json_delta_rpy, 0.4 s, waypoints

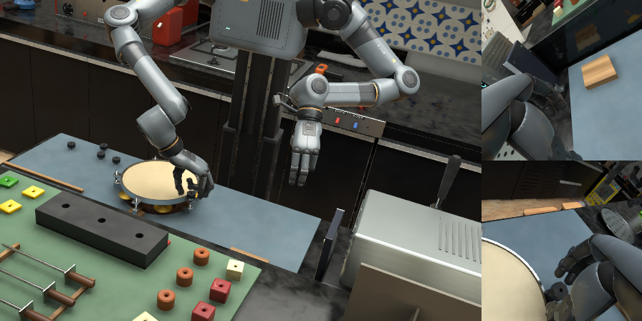R 513 -3 81, -1 0 -100, -34 94 1, 35, tips 17 21 123, 26 73 125, 6 72 124, -13 40 66. L 444 251 183, 2 2 -100, -96 -27 -3, 64, tips 16 -6 124, 27 -87 125, 6 -87 124, -13 -41 67. Base. Camera 1590 374 815, -85 -20 -48, -30 94 14

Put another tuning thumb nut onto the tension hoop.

{"right": {"position": {"x": -18.7, "y": -44.3, "z": 20.1}, "rotation": {"roll": -0.4, "pitch": 0.2, "yaw": -10.4}, "thumb": {"thumb_x": 0.1, "thumb_y": 0.0, "thumb_z": 0.0}, "index": {"index_x": 0.3, "index_y": 0.0, "index_z": 0.0}, "middle": {"middle_x": 0.0, "middle_y": -0.7, "middle_z": -0.1}, "ring": {"ring_x": -0.2, "ring_y": 0.0, "ring_z": -0.2}}, "left": {"position": {"x": -0.2, "y": -0.1, "z": 0.1}, "thumb": {"thumb_x": 0.2, "thumb_y": -0.7, "thumb_z": -0.5}, "index": {"index_x": -0.3, "index_y": 0.5, "index_z": -0.1}, "middle": {"middle_x": 0.0, "middle_y": -0.4, "middle_z": 0.7}, "ring": {"ring_x": 0.0, "ring_y": 0.0, "ring_z": 0.1}}}
